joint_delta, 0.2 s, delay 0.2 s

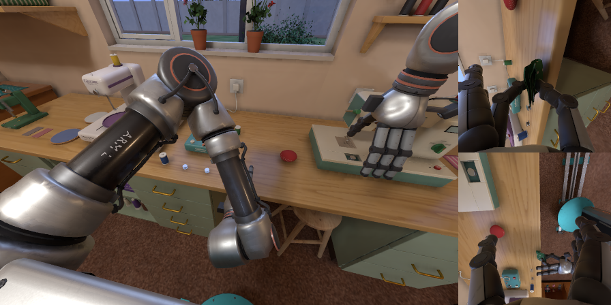R joints 108 51 -83 100 -75 108 53, 477 -262 456, 0 0 -100, -100 0 0, 126, tips 0 -75 145, 23 74 146, 0 74 147, -23 74 147. L joints 110 -13 -126 130 -137 101 -29, 444 30 240, 89 -3 -45, -45 1 -90, 1, tips 0 7 145, 23 -88 140, 0 -11 148, -23 -89 140. Torso joints 556. Base. Camera 132 15 712, 72 14 -68, 18 -98 0

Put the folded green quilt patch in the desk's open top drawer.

Rt500499501i500500500m500499500r500500500 L603641588482643317326499t500488494i500505503m500521490r500504503 B500500500
